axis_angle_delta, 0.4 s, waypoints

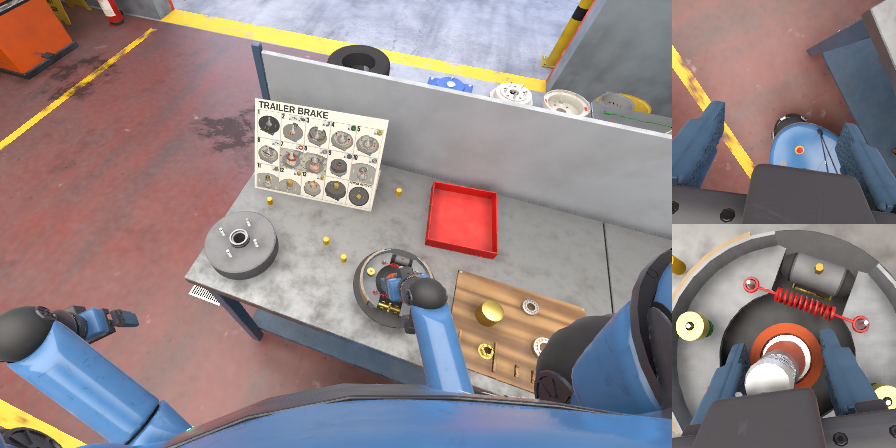R 400 -229 70, 50 0 -86, 0 -100 0, 58. L 346 431 198, 26 10 -96, 34 -94 0, 94. Base. Camera 100 -12 879, 53 -9 -84, -17 -99 0

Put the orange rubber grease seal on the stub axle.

right position: 0.0 0.0 0.0; rotation: 0.36 0.90 0.25 0.1; gripper: 6.9
left position: 0.0 0.0 0.0
base: 0.0 0.0 0.0
